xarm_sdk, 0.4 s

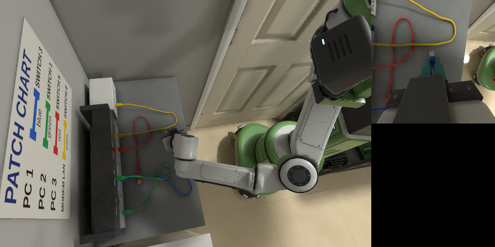R 757 132 49, 24 -45 -86, -88 -47 0, 13. Base. Camera 779 457 919, -9 -41 -91, -99 -4 12
arm.set_servo_cartesian([757.2, 132.1, 49.1, -179.9, -30.4, -62.0])
arm.set_gripper_position(114)
base.move(0.0, 0.0, 0.0)

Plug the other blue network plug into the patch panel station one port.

arm.set_servo_cartesian([753.8, 210.7, 94.0, -179.9, -30.0, -39.1])
arm.set_gripper_position(3)
base.move(-0.1, 0.0, 0.0)
